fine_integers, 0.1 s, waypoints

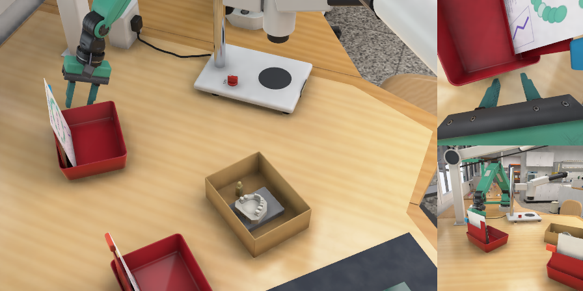R 587 -268 936, 40 -18 -90, 56 -73 39, 44. Camera 1513 496 2024, -62 -25 -74, -36 93 -1
58653,-26806,93597,26238,9506,4557,4416

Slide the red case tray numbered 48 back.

60446,-26509,92440,26217,9503,4628,4416
